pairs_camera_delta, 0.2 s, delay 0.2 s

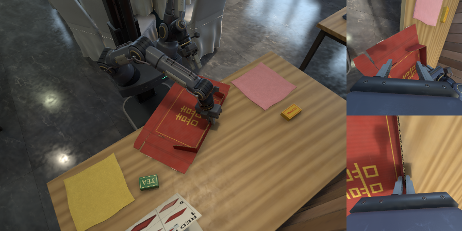R 186 32 1026, 29 62 73, 82 23 -53, 8. L 124 -264 1139, 44 85 29, 37 12 -92, 66. Base. Camera 1706, -8 -55 -83

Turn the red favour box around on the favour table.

R: position x=-10 y=+34 z=-20 rotation rx=+0.5 ry=+10.2 rz=+13.1 grip=-2 | L: position x=+0 y=+0 z=+0 | base forward=+0 left=+0 turn_left=+0.0
